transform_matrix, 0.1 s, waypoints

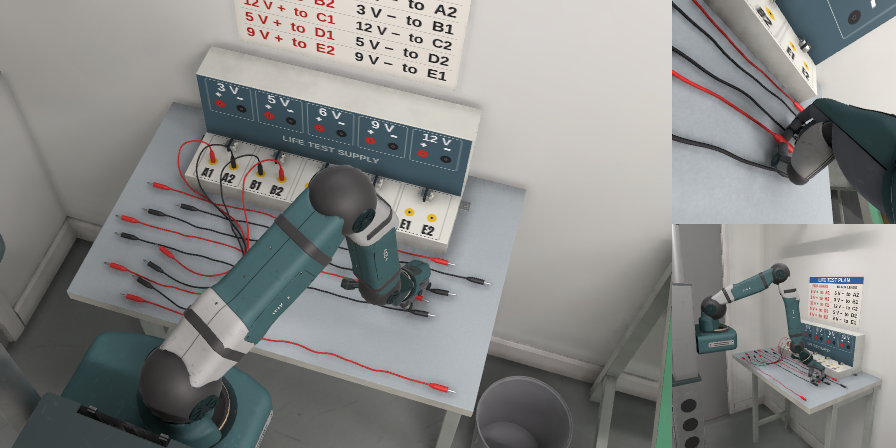R 518 -234 -3, -4 -20 -98, 98 -21 1, 0, tips 18 38 105, 19 57 107, 7 44 64. Base. Camera -316 -374 1517, 52 20 -83, 36 -93 0
matrix: 0.207 0.978 -0.038 0.518 0.956 -0.211 -0.203 -0.234 -0.207 0.006 -0.978 -0.003; gripper: 0.000; thumb: 0.018 0.038 0.105; index: 0.019 0.057 0.107; middle: 0.007 0.044 0.064
base: 0.000 0.000 0.000

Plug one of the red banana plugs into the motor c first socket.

matrix: 0.203 0.978 -0.042 0.515 0.957 -0.207 -0.203 -0.225 -0.208 0.001 -0.978 0.047; thumb: 0.018 0.043 0.102; index: 0.020 0.049 0.103; middle: 0.007 0.045 0.062
